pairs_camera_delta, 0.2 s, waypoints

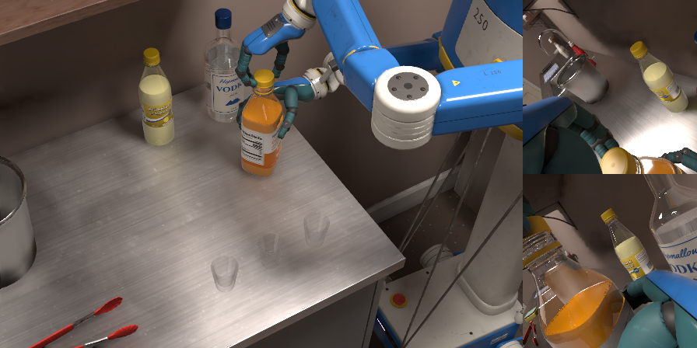R 3 -95 1661, -36 84 -40, -93 -29 23, 67, tips 15 7 125, 21 88 125, 4 89 125. L 3 -186 1559, -2 66 75, 94 -26 24, 32, tips 15 -22 124, 20 -69 125, 5 -69 125. Base. Camera 1303, 2 -65 -76

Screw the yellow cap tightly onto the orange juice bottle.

R: position x=+0 y=+0 z=+0 grip=-15 thumb thumb_x=+1 thumb_y=+40 thumb_z=-8 index index_x=-1 index_y=-27 index_z=-3 middle middle_x=+0 middle_y=-16 middle_z=-2 | L: position x=+0 y=+0 z=+0 grip=-15 thumb thumb_x=+4 thumb_y=-36 thumb_z=-13 index index_x=+0 index_y=+24 index_z=-8 middle middle_x=+0 middle_y=+14 middle_z=-5 | base forward=+0 left=+0 turn_left=+0.0
